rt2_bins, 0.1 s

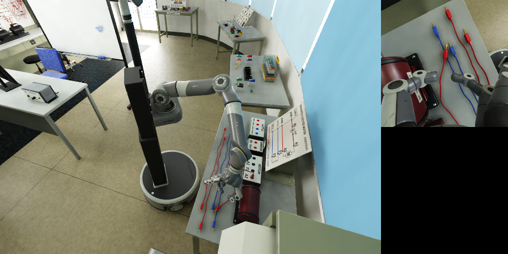R 273 -610 80, -29 -25 -92, -49 87 -8, 27, tips 0 -26 158, 30 124 157, 0 24 160, -30 125 157. Base. Camera -4 -1007 1062, 16 70 -70, 97 -25 -3

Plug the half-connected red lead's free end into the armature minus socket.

0 122 125 124 134 131 116 209 128 128 128 128 128 128 128 128 128 128 128 128 128 128 128
